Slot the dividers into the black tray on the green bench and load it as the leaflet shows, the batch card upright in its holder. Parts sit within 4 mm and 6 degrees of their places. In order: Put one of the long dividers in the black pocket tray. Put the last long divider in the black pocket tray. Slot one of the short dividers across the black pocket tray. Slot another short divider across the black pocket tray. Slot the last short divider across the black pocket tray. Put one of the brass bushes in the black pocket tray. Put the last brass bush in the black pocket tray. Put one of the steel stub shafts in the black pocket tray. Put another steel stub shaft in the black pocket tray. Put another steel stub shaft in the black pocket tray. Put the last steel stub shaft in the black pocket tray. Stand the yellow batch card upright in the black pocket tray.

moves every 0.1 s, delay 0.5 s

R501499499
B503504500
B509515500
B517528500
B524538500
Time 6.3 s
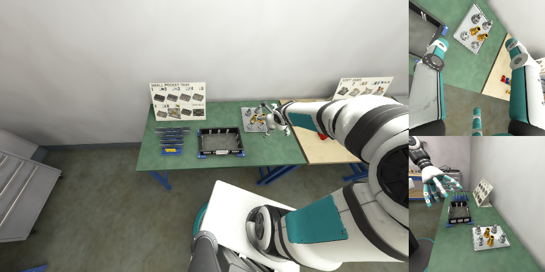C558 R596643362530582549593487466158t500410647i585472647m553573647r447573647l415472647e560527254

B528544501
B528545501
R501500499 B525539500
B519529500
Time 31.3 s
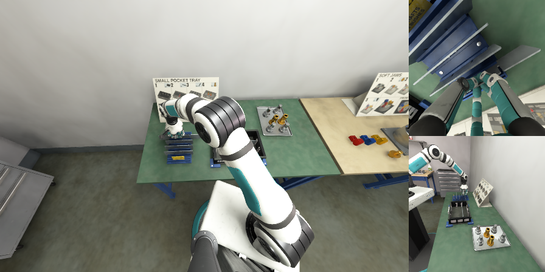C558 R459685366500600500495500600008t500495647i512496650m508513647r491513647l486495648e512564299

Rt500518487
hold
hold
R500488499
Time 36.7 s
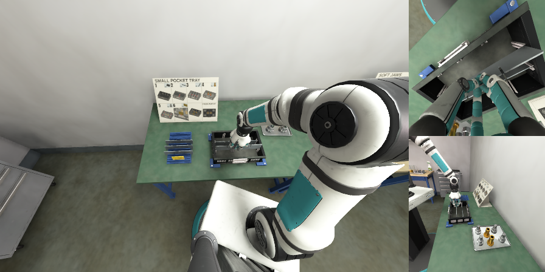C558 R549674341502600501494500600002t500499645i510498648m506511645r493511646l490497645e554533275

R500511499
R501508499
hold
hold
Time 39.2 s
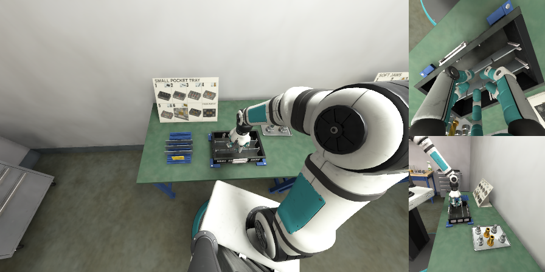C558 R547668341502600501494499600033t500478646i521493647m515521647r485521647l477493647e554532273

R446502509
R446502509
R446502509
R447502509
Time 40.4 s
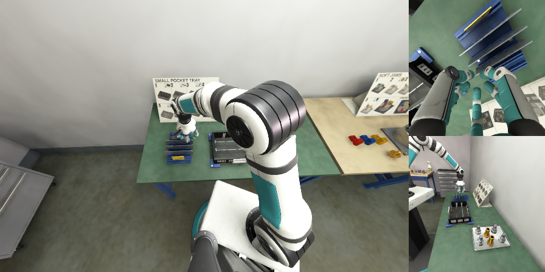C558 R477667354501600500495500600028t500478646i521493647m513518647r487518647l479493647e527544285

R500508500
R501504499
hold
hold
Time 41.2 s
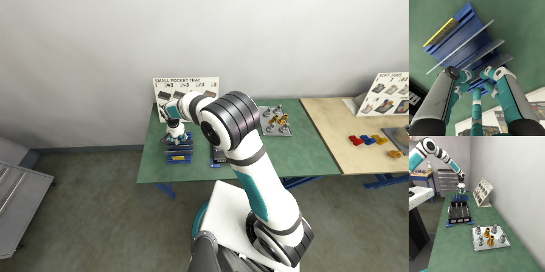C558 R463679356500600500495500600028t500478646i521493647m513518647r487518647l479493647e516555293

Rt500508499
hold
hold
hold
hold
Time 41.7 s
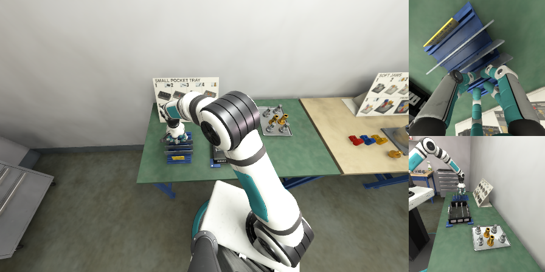C558 R463679356500600500495500600023t500485648i524492647m513518647r487518647l476492646e516555293

hold
R501503499500501500500
R501507499500501499500
R501510499
R501510499
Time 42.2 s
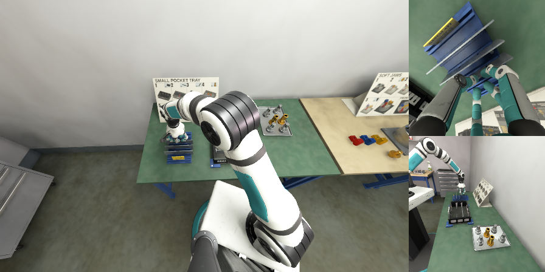C558 R463679356500600500495500600019t500492647i525492647m513518647r487518647l475492647e516555293

R501508499
R501504499
hold
hold
hold
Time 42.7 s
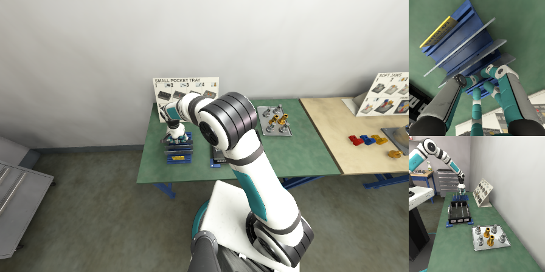C558 R463682356501600500496500600019t500492647i525492647m513518647r487518647l475492647e515557294

Rt500503500i496501500m498498500r502497500l503501500
Rt500504500i495502500m497496500r503496500l505502500
Ri495502500m497496500r503495500
Ri495502500m497496500r503495500l505502500
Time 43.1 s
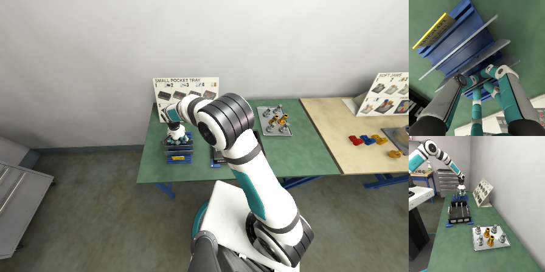C558 R463684356501600500496500600019t500492647i525492647m513518647r487518647l475492647e514558295

Ri494502500m497496500r503495500l505502500
Ri494502500m497496500r504495500l505502500
Ri494502500m496495500r501499499l505502500
Ri494502499m499499499l506502499
Ri493502499m500500499l506502500
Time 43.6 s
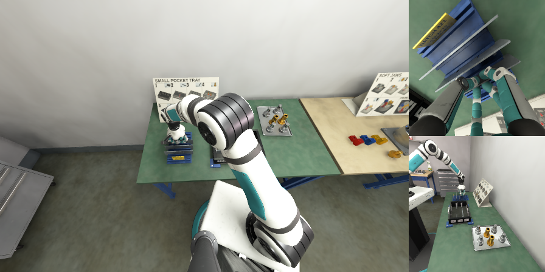C558 R463684356501600500496500600010t500496647i520494647m511514647r490514647l479493647e514558295

Ri493503498l506502499
Ri492503498l507502499
Ri491503500l508503498
Ri490503500l509503500
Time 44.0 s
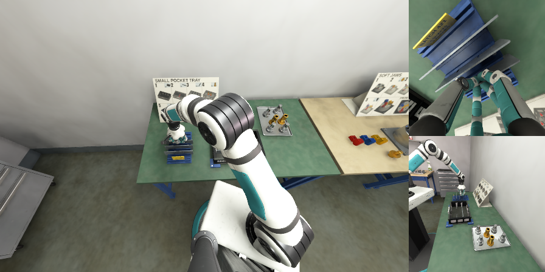C558 R463684356501600500496500600006t500495647i515495648m508512648r492512648l484495647e514558295

Rt500504498i487504497m497494497r503494497l513504498
Rt500512493i479507484m490485490r510485490l520506486
Rt500519486i469510472m484477481r516477481l529510474
Rt500521484i467511468m483476478r517476478l532510470
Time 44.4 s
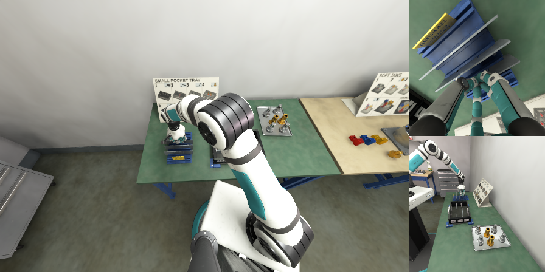C558 R463684356501600500496500600008t500495647i512496650m508513647r491513647l488496649e514558295

Rt500519486i468510472m484476479r515476480l531509473
hold
Rm485476480l530509475
hold
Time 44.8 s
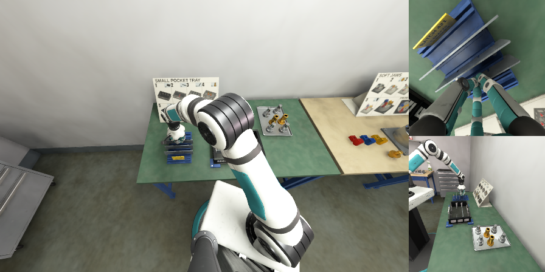C558 R463684356501600500496500600003t500497646i510497651m507511646r493511646l490497650e514558295

R500493499
R500483499
R501470499
R501457499
R507451498500503501500
R517453497501507501500
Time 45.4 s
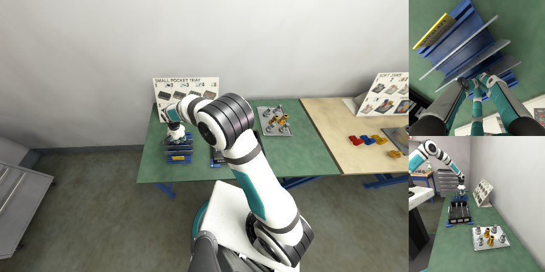C558 R463684356501600500496500600002t500498645i510498648m506511646r494511646l490498648e514558295

R529464497501512500500
R538479497500516500500
R543491497500518501500
R544497496501518501500
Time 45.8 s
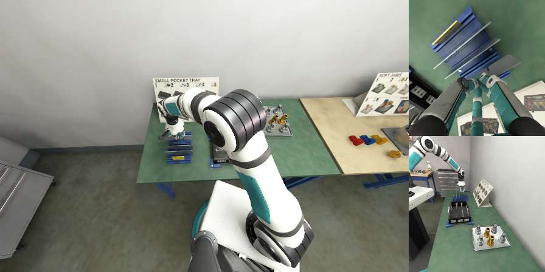C558 R463669356500600500496500600002t500498645i510498648m506511646r494511646l490498648e518553291

R544499496501518500500
R544499496500518500500
R544499496500518501500
R544499496501519501500
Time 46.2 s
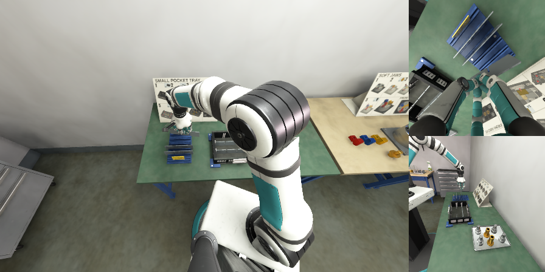C558 R477657356499600501516499599002t500498645i510498648m506511646r494511646l490498648e527543284

R544499496501519500500m486476480r514476481
R544499496501518500500
R544499496501518500500
R544499496501518500500
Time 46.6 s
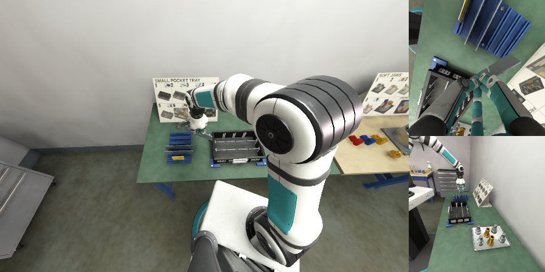C558 R496656354498600502543499590002t500498645i510498648m506511646r494511646l490498648e537537279

R544499496501518500500
R543498496501518500500
R543499496501518500500
R544499496501519500500
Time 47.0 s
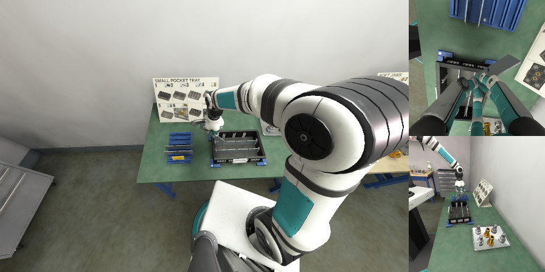C558 R515656353498600504567498575002t500498645i510498648m506511646r494511646l490498648e545533274

R544499496501519501500
R544500496501518501500
R542502496500517500500
R538504496500516500500
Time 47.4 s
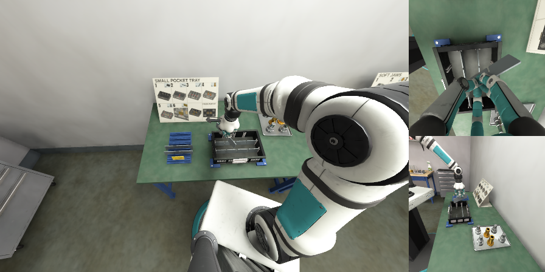C558 R534656352498600506585498553002t500498645i510498648m506511646r494511646l490498648e551531270

R532506497501514500500m487475480r513475480
R526508498501511500500
R519509498500508499500
R511510498500504499500
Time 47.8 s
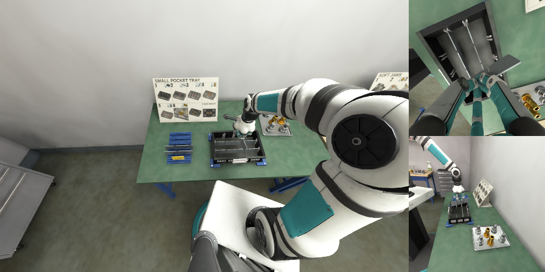C558 R553657351498600508596500528002t500498645i510498648m506511646r494511646l490498648e556530267

R505508498
R502504498
R501501498
hold
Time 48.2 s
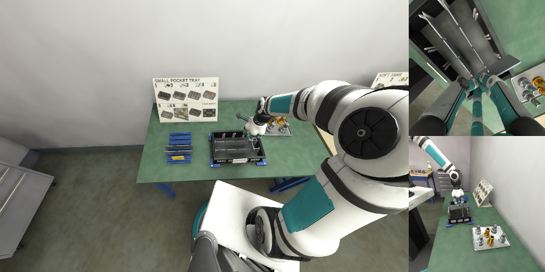C558 R566660350499600508600500508002t500498645i510498648m506511646r494511646l490498648e559530268

R501500499500501500500
hold
R500499499
hold
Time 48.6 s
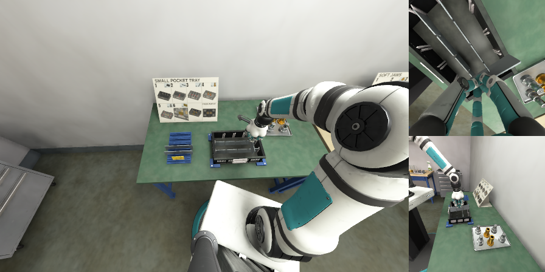C558 R568663350500600508600499506002t500498645i510498648m506511646r494511646l490498648e560531271

hold
hold
R501503497501500501500
R501507496501500502500
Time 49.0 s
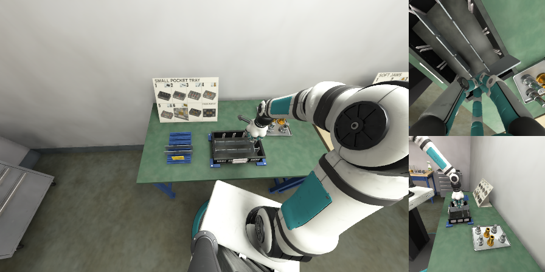C558 R568664350500600508600499505002t500498645i510498648m506511646r494511646l490498648e560531271

R501509497501500502500
R501508498
R501506497500500500500
R501505496498500500500
R501504498497500500500
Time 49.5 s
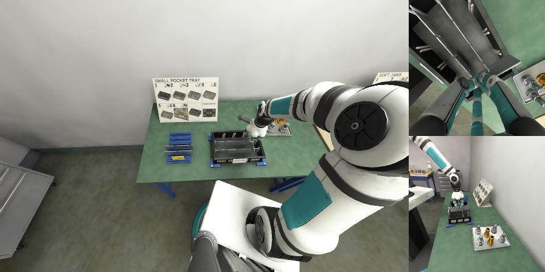C558 R568664350500600509600500505002t500498645i510498648m506511646r494511646l490498648e560531271

R501504500496500500500
R500505501495500500500t500519486m488475481r512475481
R500506501495500500500
R500507501
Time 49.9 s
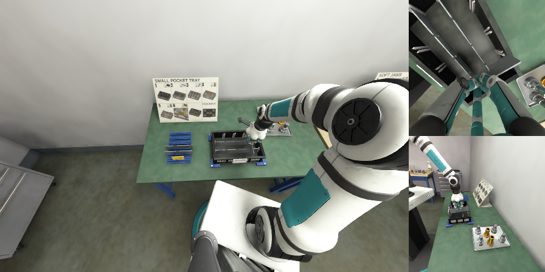C558 R568668349498600509600501505002t500498645i510498648m506511646r494511646l490498648e561532273

R500509500499500500500
R501512500
R501515499
R500515499
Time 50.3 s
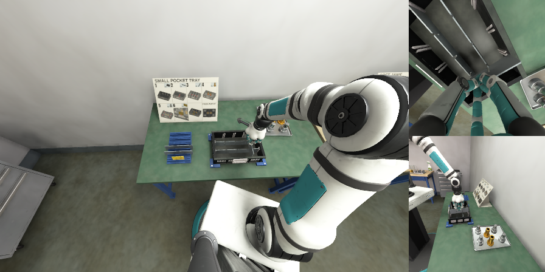C558 R568670349498600503600502505002t500498645i510498648m506511646r494511646l490498648e561534277

R500514499
R501514499
R501514499
R500511499
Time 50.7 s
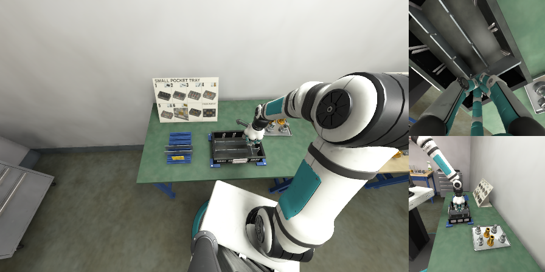C558 R568675350498600500600502505002t500498645i510498648m506511646r494511646l490498648e562536282

R500508498
hold
hold
R501500499
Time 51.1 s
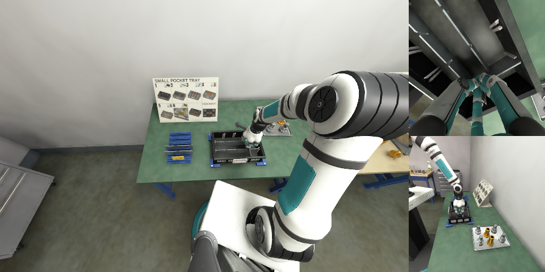C558 R568682350498600500600502505002t500498645i510498648m506511646r494511646l490498648e562539287

hold
Rt500515489i475508481m490481486r510481486l524507482
Rt500505497i491503495m497493496r503493496l509503495
Rt500499500i501500500m501500500r499500500l499500500
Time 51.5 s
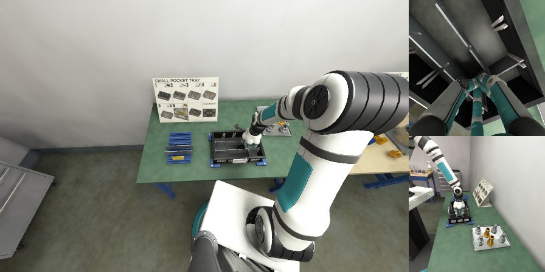C558 R568686350498600500600502505002t500498645i510498648m506511646r494511646l490498648e562541290

hold
Rm500500499r500500499l500500499
R500499498t500499499i500500499m500500499r500500499l499500499
Rt500497500i502500499m502501499r498501499l497500499
R500498498t500491501i506498499m505505500r495505500l494498499
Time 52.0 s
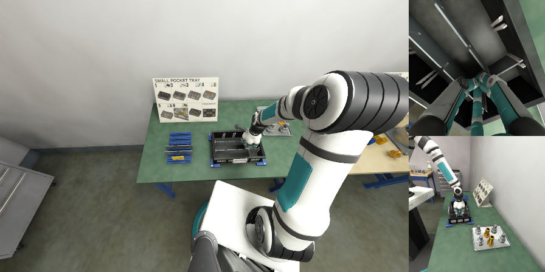C558 R568686350498600500600502505004t500497645i511497649m507512646r493512646l489497649e563541290

R500496498t500486502i508497498m509508500r492509500l490497498
R500488498t500484503i511496498m509509501r492509501l487496499
R500478499i510497499m505505501r495505501l487496500
R499464499500499500500t500495501i504499500m501501501r499501501l494498501
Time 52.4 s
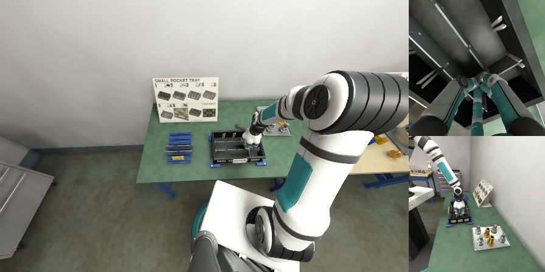C558 R568685350498600500600502505007t500496644i512496649m508514646r492514646l488496648e562541290

R496455499500498500500t500498500i500500501m499499501r501499501l501500501
R483459499500492500500m498498500r502498500l504501501
R469470498500486500500m498498500r502497500
R461484499500483500500i499500500m498497500
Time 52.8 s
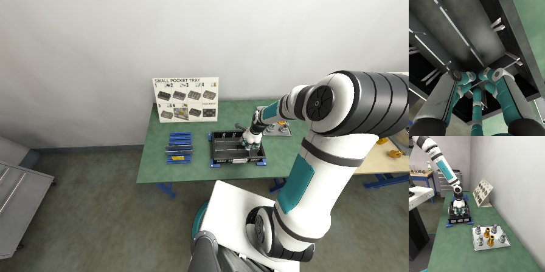C558 R568680350498600500600502505033t500480647i522493646m516522646r484522646l477493646e562538286

R458495498500482500500m498497500r502497500
R458500498500482500500r501498500
R459501498500482501500
R459501498500482501500
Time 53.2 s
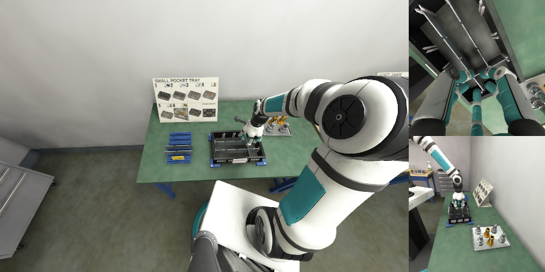C558 R562665350498600500599501514033t500479647i522493647m515521647r485521647l477493647e560533276

R459501498500482500500
R458500497500482500500
R458500497500482501500
R458501498500482501500
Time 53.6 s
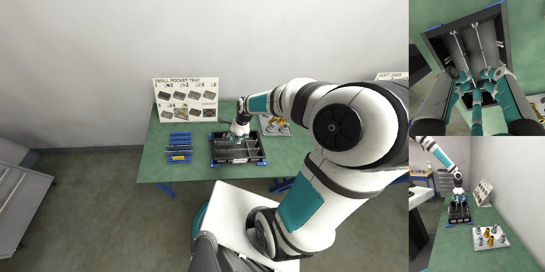C558 R544663349499600500592501540028t500478647i521493647m513518647r487518647l479493647e554532273

R458501498500482501500
R459501498500482501500
R459500498500482501500
R458500498500482500500
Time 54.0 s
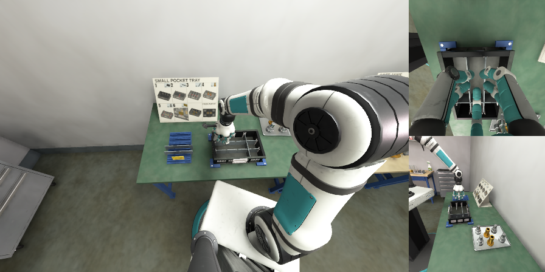C558 R525663349500600500577500564028t500478647i521493647m513518647r487518647l479493647e548533275

R458500498500482500500
R458501498500482501500
R459501498500482501500
R459502498501482501500
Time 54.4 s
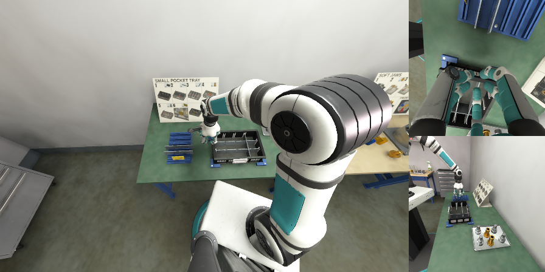C558 R507664348500600499556501583028t500478647i521493647m513518647r487518647l479493647e542535278

R459505498501482501500
R461510497500483500500
R466514498500485500500
R474518498500489501500
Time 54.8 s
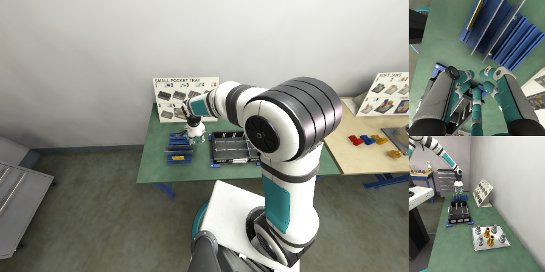C558 R488665348500600499531501595028t500478647i521493647m513518647r487518647l479493647e533539281

R483520499500493501500
R492518499500496500500
R498513499
R500507499
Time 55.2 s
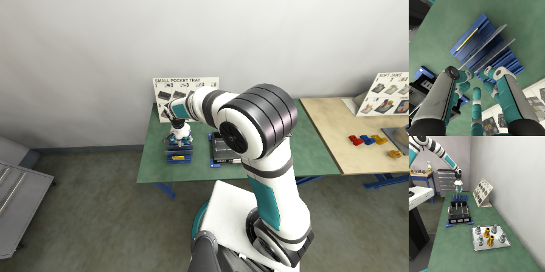C558 R470668347501600500505500600028t500478647i521493647m513518647r487518647l479493647e524544284

R501503499
hold
hold
hold
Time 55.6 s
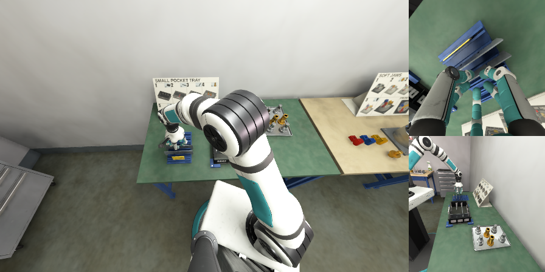C558 R463677347501600499495501600028t500478647i521493647m513518647r487518647l479493647e517550288

Rt500508501i504499500l496499500
hold
Rt500508501
Rt500508499
hold
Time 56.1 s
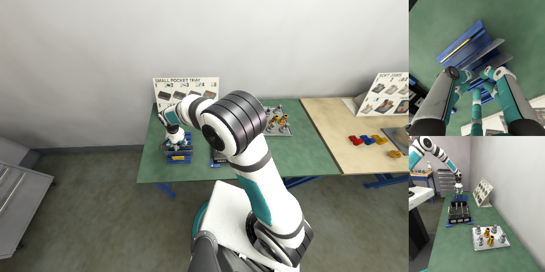C558 R463678347501600499495501600028t500478647i521493647m513518647r487518647l479493647e517551288

hold
hold
hold
hold
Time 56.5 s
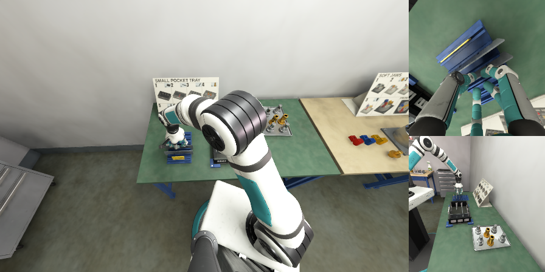C558 R463678347500600499495501600022t500487648i525492647m513518647r487518647l475492647e517551288

R500504498501500501500
R500508497
R501510498
R501510499
R501508499
R501504499
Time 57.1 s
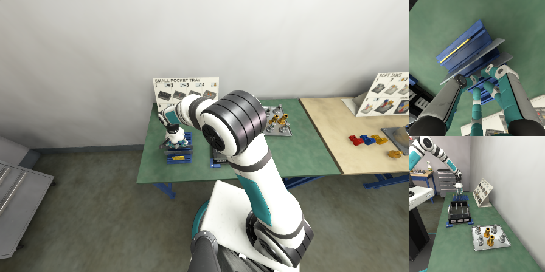C558 R463678347500600499495501600019t500492647i525492647m513518647r487518647l475492647e517551288

R501501499
hold
hold
Rt500502500i498501500m499498500r501498500l502501500
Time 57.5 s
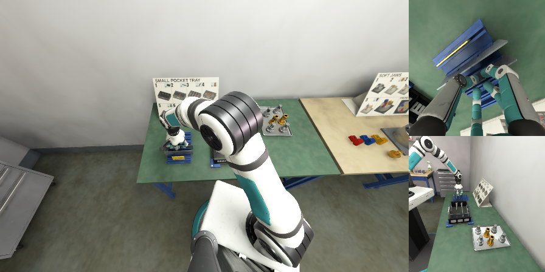C558 R463683347500600500495500600019t500492647i525492647m513518647r487518647l475492647e515553289

Rt500504500i494502500m497496500r503496500l505502500
Rm497496500r503496500l505502500
Ri494502500m496495500r503495500l506502500
Ri494502500m496495500r504495500l506502500
Ri494502500m496495500r504495500l506502500
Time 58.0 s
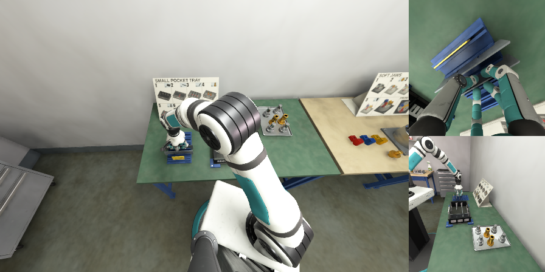C558 R463684347500600500495500600018t500493647i525492647m513517647r487518647l475492647e515554290

Ri494502499m499499499l506502499
Ri493502499r500499499l507502499
Ri493502499l507502499
Ri493503499l507502499
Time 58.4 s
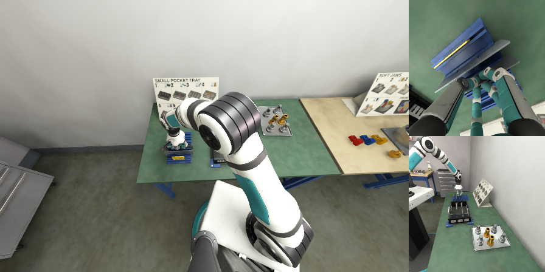C558 R463684347500600500495500600009t500496647i519494647m510513647r490513647l481494647e515554290

Ri492503499l507503499
Ri490503500l509503500
Rt500504497i487504497m497495497r504494496l513505497
Rt500512492i480507485m490485490r511485489l520507486
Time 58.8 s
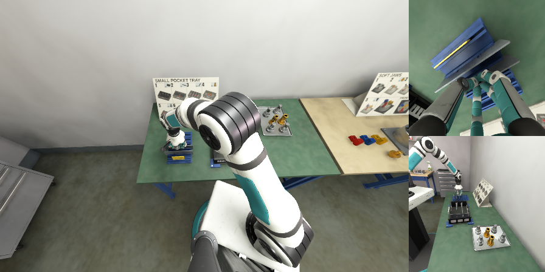C558 R463684347500600500495500600007t500495647i514495648m508512647r492512648l486495648e515554290

Rt500520486i470510473m485477481r516477481l529510474
Rt500521485i468510470m484476479r517475478l532510471
Ri469510473r516476479l531509473
Rl530509474
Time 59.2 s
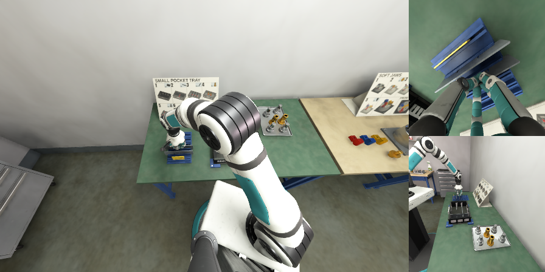C558 R463684347500600500495500600008t500495647i512496651m508513647r491513647l488496651e515554290

hold
Rl530509475
hold
R500497499
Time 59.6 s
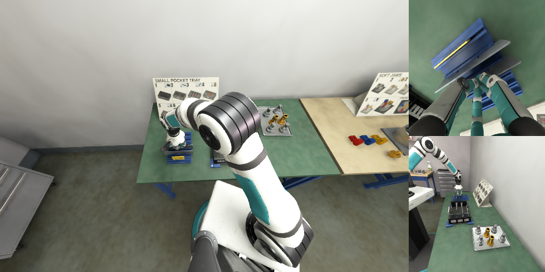C558 R463684347500600500495500600002t500498645i510498648m506511645r494511646l490498648e515554290

R500488499
R501477499
R501464499
R502454499r515475480
R510451499500505500500
R520456499500510500500
